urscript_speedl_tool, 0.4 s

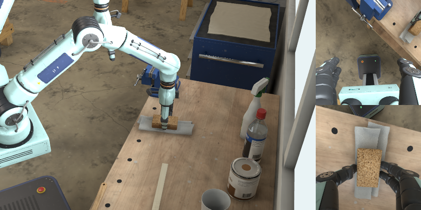R 68 1087 1379, 0 100 0, 11 0 99, 57, tips 0 -40 176, 15 39 178, -15 39 178. L -214 860 1599, 0 100 0, 49 0 -87, 152, tips 0 92 177, 15 -91 178, -15 -91 178. Camera 1131, 2 59 81, 100 -3 0

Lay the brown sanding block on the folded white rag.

speedl(in_tool([0.000, 0.000, 0.000, 0.00, 0.00, 0.00]), a=5) # right
rq_move(156) # right
set_thumb([0.000, -0.033, 0.005]) # right
set_index([0.000, 0.026, 0.003]) # right
set_middle([0.000, 0.026, 0.003]) # right
speedl(in_tool([0.000, 0.000, 0.000, 0.00, 0.00, 0.00]), a=5) # left
rq_move(0) # left
set_thumb([0.000, 0.000, 0.000]) # left
set_index([0.000, 0.000, 0.000]) # left
set_middle([0.000, 0.000, 0.000]) # left
